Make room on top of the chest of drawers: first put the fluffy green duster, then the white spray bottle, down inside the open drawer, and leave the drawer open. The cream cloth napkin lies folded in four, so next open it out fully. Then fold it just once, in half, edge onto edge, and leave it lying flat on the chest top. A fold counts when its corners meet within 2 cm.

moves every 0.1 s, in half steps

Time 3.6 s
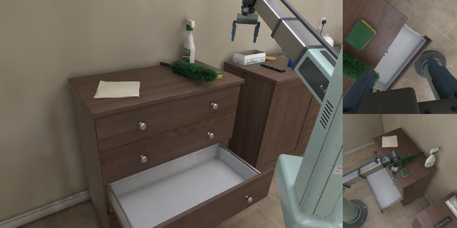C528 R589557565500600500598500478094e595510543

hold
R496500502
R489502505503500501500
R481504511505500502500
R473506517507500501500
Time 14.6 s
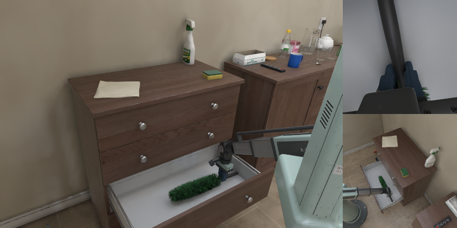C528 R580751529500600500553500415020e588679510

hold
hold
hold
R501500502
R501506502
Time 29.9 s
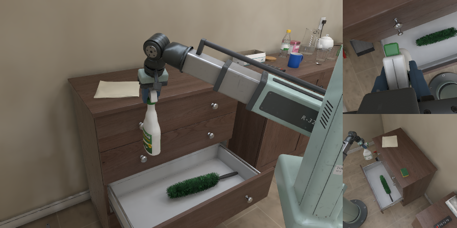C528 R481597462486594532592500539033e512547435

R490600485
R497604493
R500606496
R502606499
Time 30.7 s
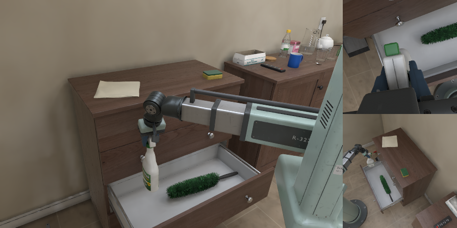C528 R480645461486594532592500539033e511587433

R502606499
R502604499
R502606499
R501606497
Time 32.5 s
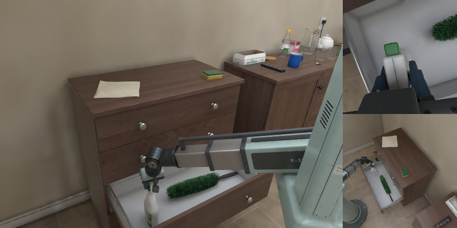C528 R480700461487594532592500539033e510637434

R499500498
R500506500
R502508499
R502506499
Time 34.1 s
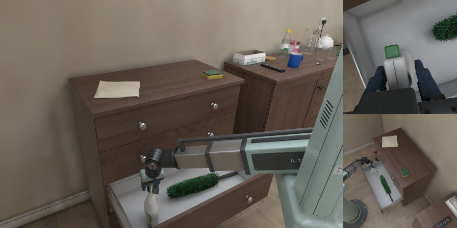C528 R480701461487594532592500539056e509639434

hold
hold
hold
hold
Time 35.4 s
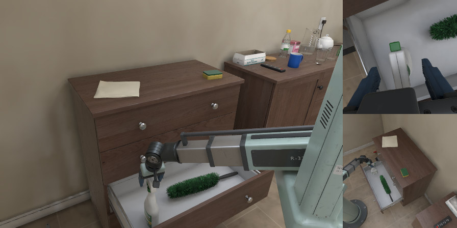C528 R481690459487594532592500539075e511629433

R500402496494494496500
R501396497494492496500
R498388501493490495500
R497390504492490493500
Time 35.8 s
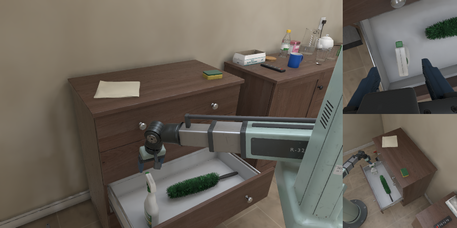C528 R481669458488596527590499543075e511610434

R493388508490488494500
R494390510488488493500
R494388512488486493500
R494392510489486492500
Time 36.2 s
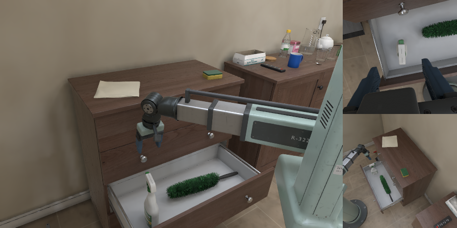C528 R479644460491598518586499552075e508588440

R494392510489486492500
R493388512489486492500
R493388512488486493500
R492396515488488493500
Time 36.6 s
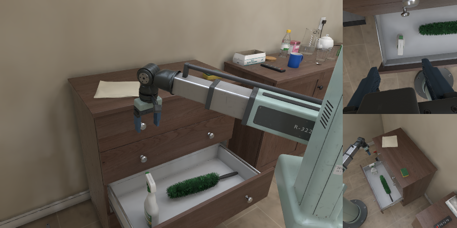C528 R478621462495599509580499560075e504567447

R485402525489488492500
R478418537492488493503
R470432552493488495500
R465452566494490496506
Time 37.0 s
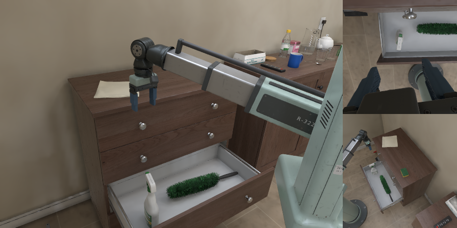C528 R474603470499600502574500567077e496551458

R456470583496492497500
R448484596499492498500
R445494606500492500500
R439500614500492500505
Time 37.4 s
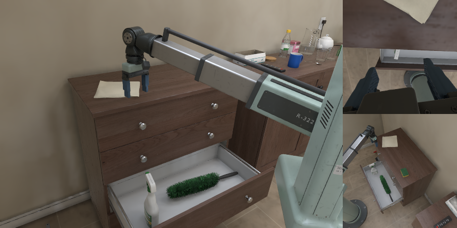C528 R464598489500600500570500572081e485546477

R439504614500492500500
R439504614500492500503
R442508610501494502500
R445514602503494501500
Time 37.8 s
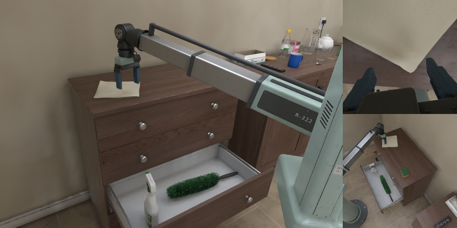C528 R452599513500600499565500576089e472547500

R452520590502494499500
R459522577500496500500
R470520559500498500500
R479520544
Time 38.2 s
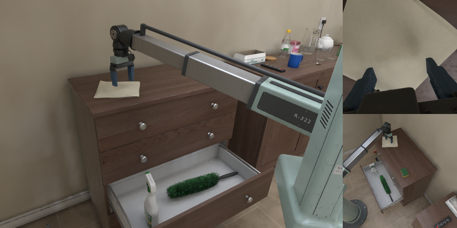C528 R443604530500600500563500578089e463550515

R484518527
R490514516
R495506507
R499502503
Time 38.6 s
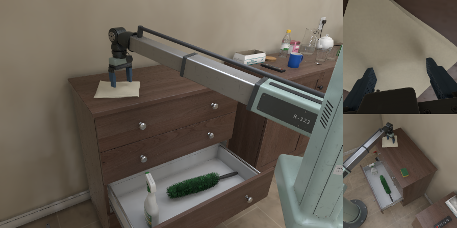C528 R441607534500600500563500578089e460553519

hold
hold
R500502500
R500508500501498502500
R500514500
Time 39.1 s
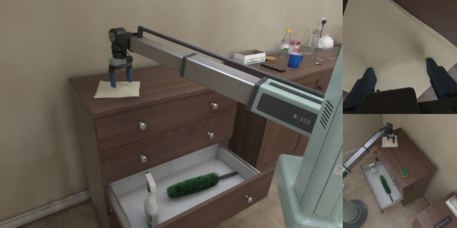C528 R441607534500600500563500578089e461553519

R500516500
R500516500
R500512500
hold
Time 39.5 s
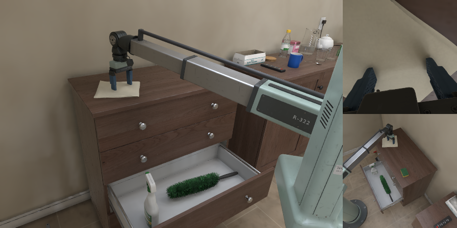C528 R441610534500600500562500578089e461556519

R500502500
R501504502
R507504510500498500500
R515504522500496500500
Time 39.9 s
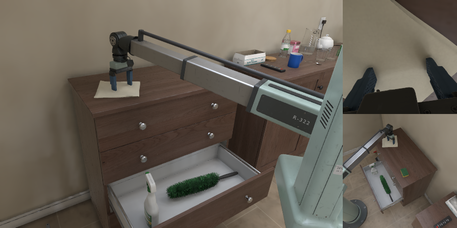C528 R441611535500600500562500579089e461557520

R525504539500492500500
R538504555500490500500
R547504571500488500500
R555504582500486500500
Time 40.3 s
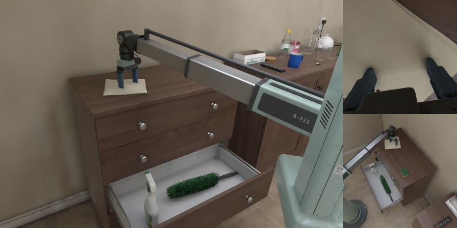C528 R449611545499600500556500583088e468557529

R559504587500484500500
R559504587500484500500
R559504587500484500500
R559504587500484500500
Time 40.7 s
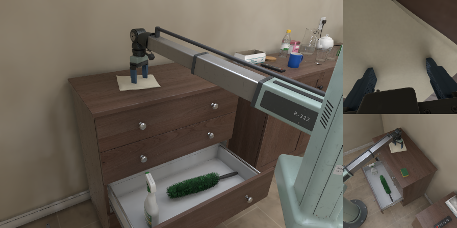C528 R461611563499600500547500588088e479557545

R560504589500484500500
R560504589499484498500
R560504589499484498500
R559504587500484500500
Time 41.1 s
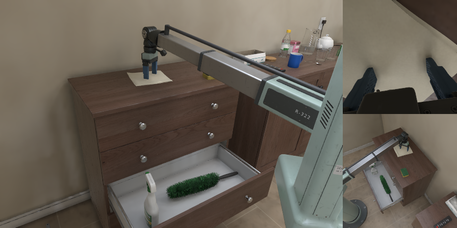C528 R474611581500600500536500593088e490557562

R559504585500486500500
R559506585500486500500
R552504577500486500500
R545504565500488500500
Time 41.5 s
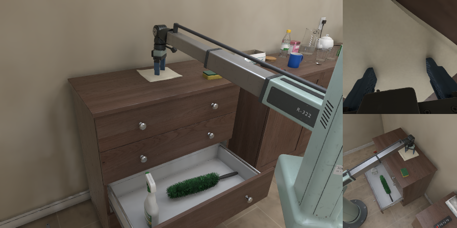C528 R485611598499600500526500597088e500556578

R533504546500492500500
R522504532500494500500
R512504516
hold
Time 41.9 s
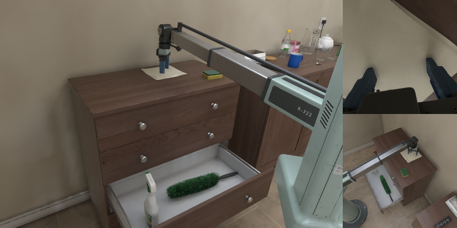C528 R490611605499600500522500598088e505556585

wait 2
R500500500
hold
R502496504499494498500
R502492508500488500490
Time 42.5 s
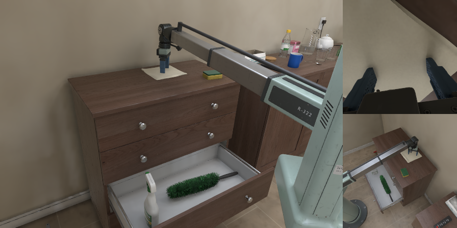C528 R491610606500600500519500598089e505556585

R503488516500478500488
R507486523500468500466
R509486533502456499500
R512486539502448499460
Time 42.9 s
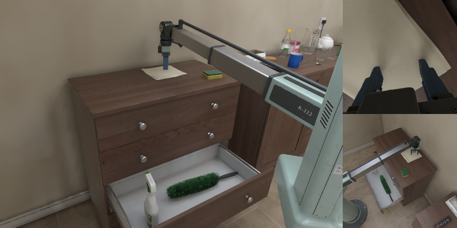C528 R492608611500600500493500600060e506554589

R513492545500444500500
R514496549500444500500
R513502545500450500500
R509504533502462499500
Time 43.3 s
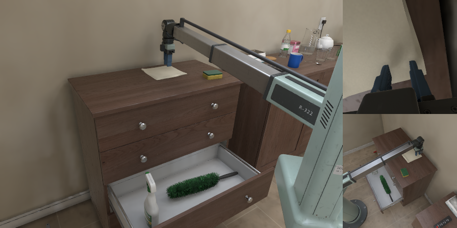C528 R495607621500600500457500590034e508553599

R508506525502474499500
R507506519500482500500
hold
hold
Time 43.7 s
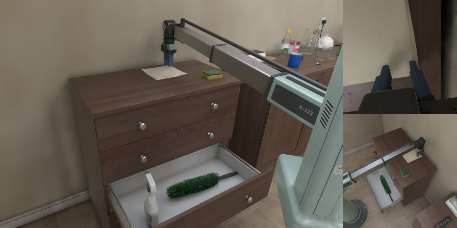C528 R496608624500600500447500585034e509554602

hold
R500504500
R498508501
R497512499
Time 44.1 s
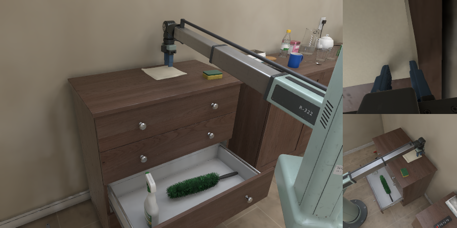C528 R496609624500600500447500585034e509554602

R497514499500498500500
R497512499
R498508501
R500504500
hold
R500504500499500498491
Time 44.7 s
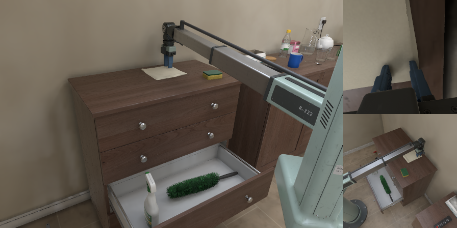C528 R496611624500600500446500584034e509556602

hold
hold
hold
hold
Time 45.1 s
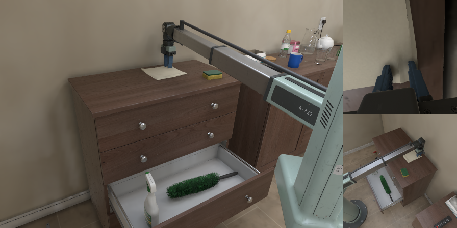C528 R496611624501600500446500584026e508556602

hold
R500504500500500500494
hold
hold
hold
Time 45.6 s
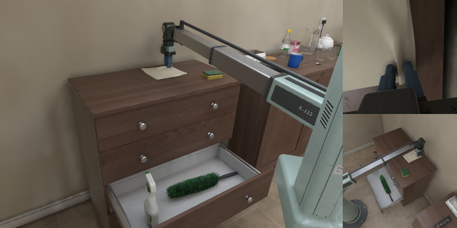C528 R496611624500600501446500584020e508556602

R500502500498500501492
hold
R502504499
hold
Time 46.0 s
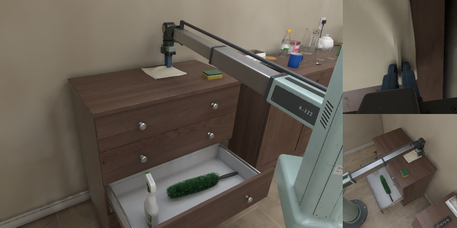C528 R496611624500600500446500584012e508556602

R500504500500500500496
hold
R500502500
hold
R500504500
hold
hold
hold
hold
hold
R500502500
hold
R500504500
hold
hold
hold
R500502500
hold
R500504500
hold
hold
hold
R500502500
hold
R500504500
hold
hold
hold
R500502500
hold
R500504500
hold
hold
hold
R500502500
hold
R500504500
hold
hold
hold
R500502500
hold
R500504500
hold
hold
hold
R500502500
hold
hold
R500504500
hold
hold
hold
hold
hold
R500502500
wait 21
R501490497503500501500
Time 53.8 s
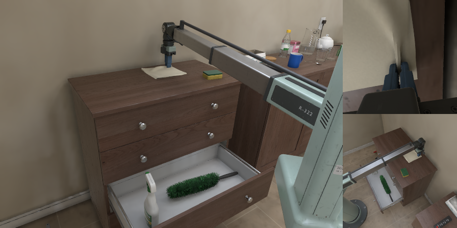C528 R496611624500600500446500584008e508556602

R505478496506500504500
R509460487512500507500
R514450482517500512500
R516440477519500513500
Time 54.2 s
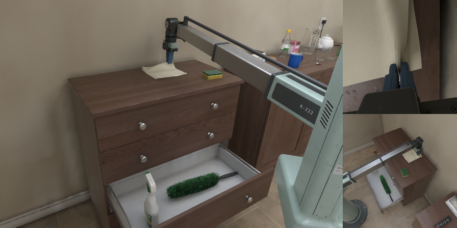C528 R498602621494599510447488584008e513550596

R516442477519500511500
R511458481512500507500
R509472487508500507500
R505486493
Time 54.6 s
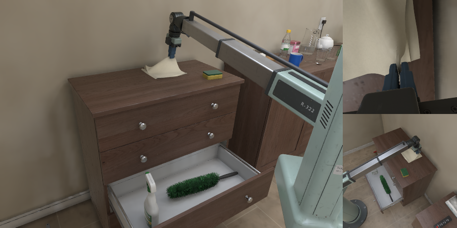C528 R500594617488598518448478582008e519542586

hold
hold
hold
R504494494503502501500
R510486484506502504500
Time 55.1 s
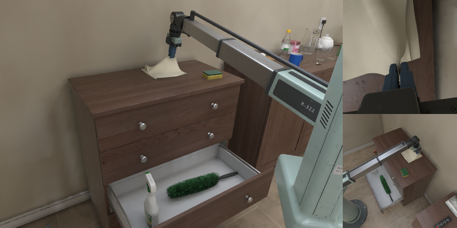C528 R500593617488597519448477583008e520542584

R521476470512500506500
R528470458515500508500
R537464442518500509500
R545462432519500513500
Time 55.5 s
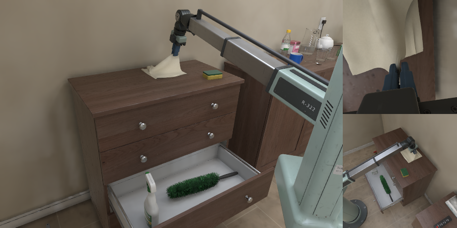C528 R506587608483594529450466580007e528538570

R549468426520500515500
R553474421522500514500
R552484419522500514500
R553494421519500513500
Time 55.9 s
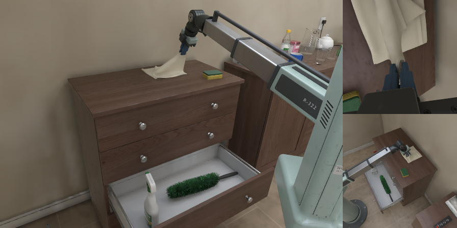C528 R517581591474586543454449573007e544538546

R553504421519500513500
R552510419521500512500
R552520419522500514500
R551528422522500514500
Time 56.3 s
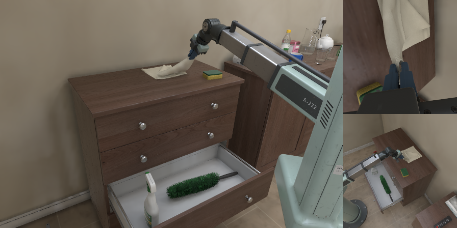C528 R527583574466576556460435564007e559546522

R548540428522500514500
R542548435522500514500
R538560442520500515500
R534566450519500513500
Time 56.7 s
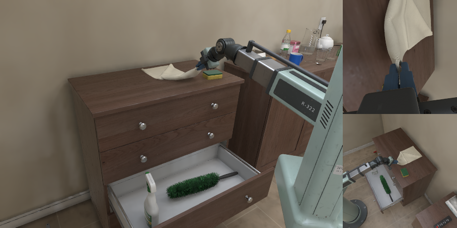C528 R537593560459562567467421553007e573562501

R526564461516500510500
R519558471511500508500
R510546484506500504500
R505532491503500501495
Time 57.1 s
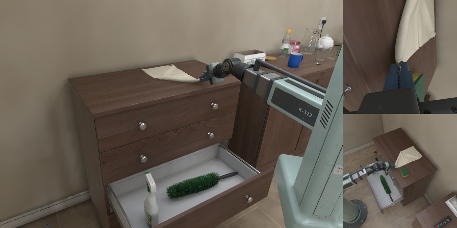C528 R541605554456553572472415545006e579577491

R503516496
hold
R500500500
hold
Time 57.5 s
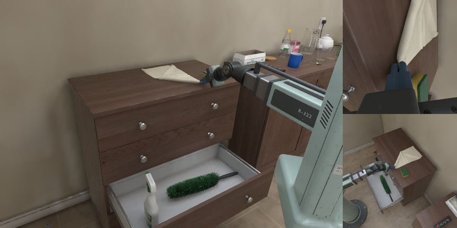C528 R541607553456553572472415545002e579579490

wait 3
R500500500500500500518
hold
R500498500
hold
hold
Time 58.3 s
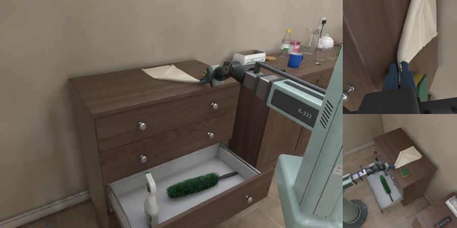C528 R541607553456553572472415545012e579578490

hold
hold
R501498497
R503494496
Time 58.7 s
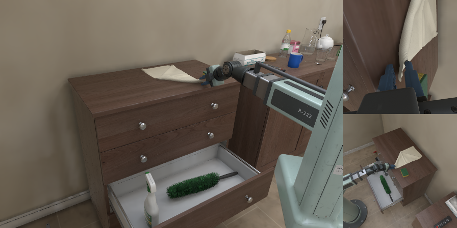C528 R541607553456553572472415545020e579578490

R505486493
R505480493498502501500
R502476499495508503500
R497476512488516503500
